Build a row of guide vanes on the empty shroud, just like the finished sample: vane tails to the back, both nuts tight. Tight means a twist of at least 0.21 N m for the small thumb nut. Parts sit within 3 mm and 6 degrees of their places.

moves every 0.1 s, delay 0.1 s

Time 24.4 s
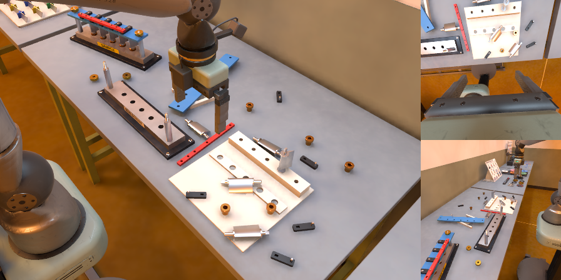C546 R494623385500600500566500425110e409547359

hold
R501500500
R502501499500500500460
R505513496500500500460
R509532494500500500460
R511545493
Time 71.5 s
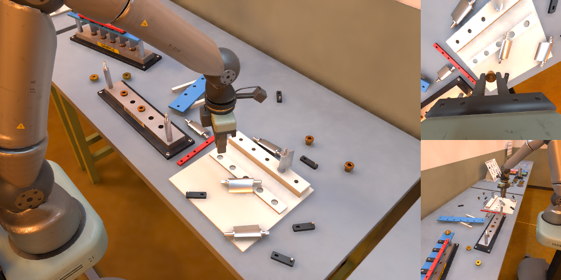C546 R503668407500600500519500402023e438554379

R465485534
R465485535
R465486535501501500500
R464486534
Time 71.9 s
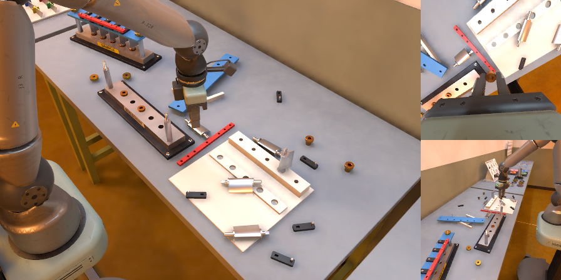C546 R487661423501600500519500402023e429551378

R465486534
R465486535
R465488535
R465491534
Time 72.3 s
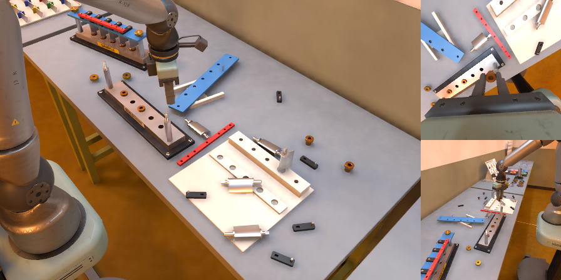C546 R471655438501600500518500402023e422549378

R466503533
R468516531
R477532523
R487543513500500500500
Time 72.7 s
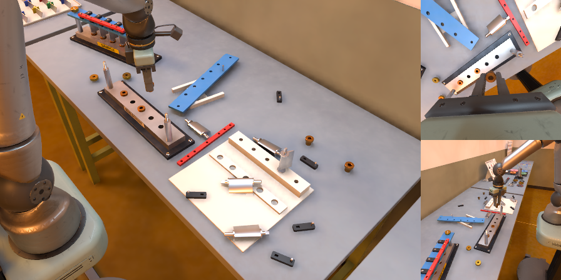C546 R456658452501600500519500402023e421550383

R495549506
R498548502
R500537500
R500525499
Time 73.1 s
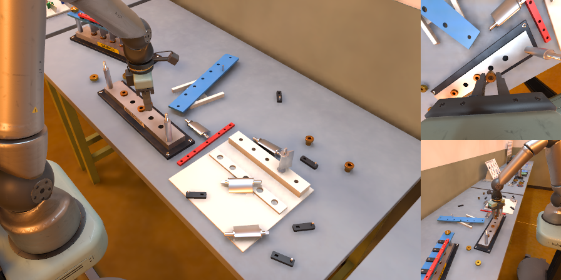C546 R454681455501600500518500402023e427557398

R500512499
hold
hold
R500500500
hold
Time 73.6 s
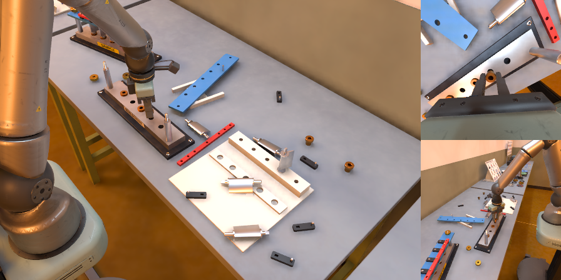C546 R454684455501600500518500402023e428558400

hold
R500501500
R500502501
R500503501
R500504500
R500504500
